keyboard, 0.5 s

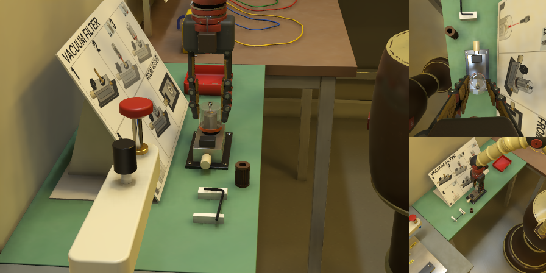R 5 531 1201, 1 100 0, -100 1 10, 42. Camera 616, 0 44 90, 100 1 0

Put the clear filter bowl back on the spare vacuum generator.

> f6 x5
